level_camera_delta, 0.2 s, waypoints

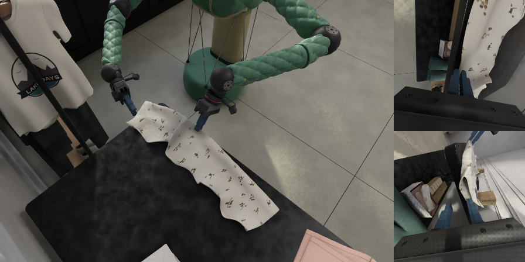R -252 863 666, 54 23 -81, 13 -97 -19, 34. L 20 827 558, -38 82 -42, -56 -57 -61, 4. Camera 1680, 1 84 55, 100 -2 0

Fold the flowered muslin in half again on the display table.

R499501499500500500500 L500504501501500499498
